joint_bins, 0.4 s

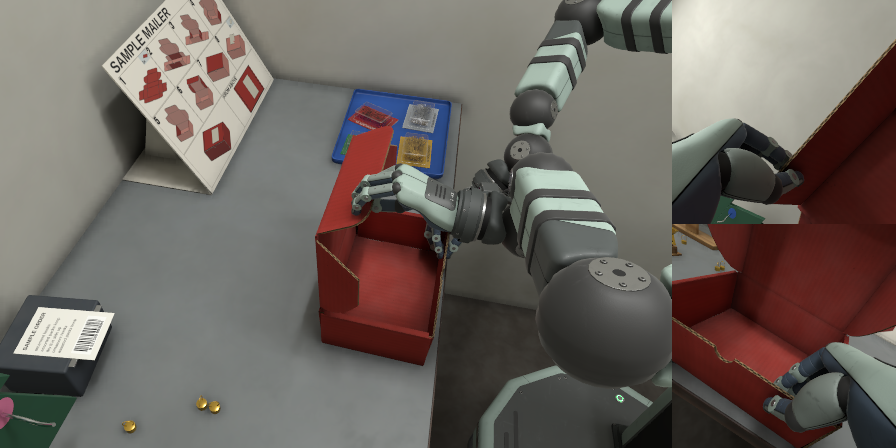R joints 64 46 83 119 25 48 -43, 442 -60 823, 1 42 -91, 100 -2 0, 0, tips 12 33 104, 17 42 105, 2 43 105, -11 43 102. L joints 91 21 73 113 72 99 -2, 566 56 1025, 83 -2 -56, -56 1 -83, 0, tips 13 -35 104, 17 -44 105, 7 -45 106, -10 -45 101. Torso joints 750. Base. Camera 508 538 1504, 13 -67 -73, -98 -21 2

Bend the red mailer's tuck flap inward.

128 128 128 129 128 128 128 0 128 128 128 128 128 128 128 128 128 128 128 128 127 116 99 118 109 152 137 0 128 128 128 128 128 128 128 127 129 128 126 128 128 128 128 128
